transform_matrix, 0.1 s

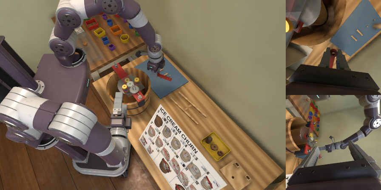R 331 -36 391, -6 100 0, 0 0 100, 94. L 454 236 230, 1 1 -100, 40 92 1, 23. Base. Camera 504 -405 1078, -11 50 -86, 99 9 -8
right matrix: -0.998 -0.001 -0.064 0.331 -0.064 -0.004 0.998 -0.036 -0.001 1.000 0.004 0.391; gripper: 0.094
left matrix: -0.918 0.396 0.012 0.454 0.396 0.918 0.011 0.236 -0.007 0.015 -1.000 0.230; gripper: 0.023
base: 0.000 0.000 0.000

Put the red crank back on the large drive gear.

right matrix: -0.998 -0.001 -0.062 0.330 -0.062 -0.002 0.998 -0.036 -0.001 1.000 0.002 0.391
left matrix: -0.855 0.518 0.001 0.424 0.518 0.855 0.002 0.203 0.001 0.002 -1.000 0.278; gripper: 0.000
